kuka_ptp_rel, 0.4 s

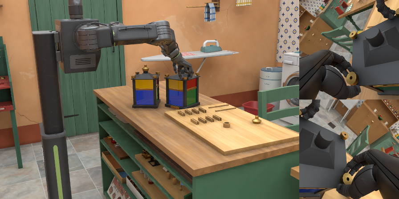R joints 93 7 -112 74 60 -61 84, 621 27 191, 0 -1 -100, 100 -4 0, 27, tips 17 20 105, 20 59 105, 5 61 106, -8 35 48, -19 35 43. L joints 90 36 -106 67 97 -39 -2, 670 198 191, -1 2 -100, -85 52 2, 28, tips 14 -20 104, 19 -62 105, 4 -59 104, -8 -35 48, -18 -34 43. Torso joints 855. Base. Camera -189 -1626 572, 33 91 -26, 94 -35 -3

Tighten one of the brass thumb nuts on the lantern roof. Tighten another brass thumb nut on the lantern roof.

R: PTP_REL {A1 -0.71, A2 3.15, A3 1.08, A4 -0.16, A5 5.76, A6 9.43, A7 -20.01}
R: GRIP(36.6)
R: SET_thumb({thumb_x -1.8, thumb_y -1.0, thumb_z 0.4})
R: SET_index({index_x 0.0, index_y 1.0, index_z 0.0})
R: SET_ring({ring_x 0.1, ring_y -1.0, ring_z 4.9})
R: SET_little({little_x -0.1, little_y -0.8, little_z 2.1})
L: PTP_REL {A1 4.24, A2 -2.26, A3 -6.82, A4 4.24, A5 -14.54, A6 -3.72, A7 31.77}
L: GRIP(36.1)
L: SET_thumb({thumb_x -0.5, thumb_y 1.0, thumb_z 0.0})
L: SET_index({index_x 1.0, index_y 1.7, index_z 0.1})
L: SET_middle({middle_x 0.5, middle_y -1.1, middle_z 0.5})
L: SET_ring({ring_x 0.0, ring_y 0.8, ring_z 5.2})
L: SET_little({little_x 0.9, little_y 0.8, little_z 3.1})
